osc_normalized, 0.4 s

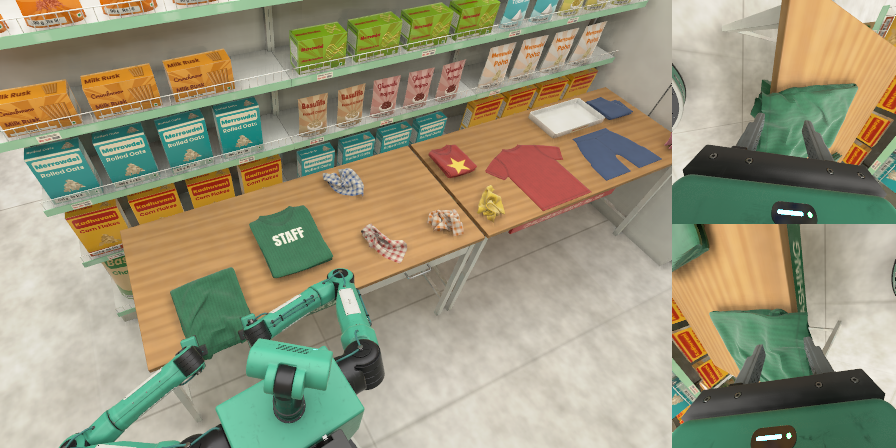R 472 -32 886, 56 1 -83, -82 9 -56, 58. L 493 156 884, 55 -13 -83, 82 -9 56, 56. Base. Camera -258 113 2359, 52 -36 -77, -53 -85 4

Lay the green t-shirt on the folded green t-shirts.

[-0.020, 0.052, -0.161, 0.019, 0.000, 0.027, -0.21, -0.042, -0.063, -0.149, -0.024, 0.001, -0.015, -0.22, 0.000, 0.000, 0.000]
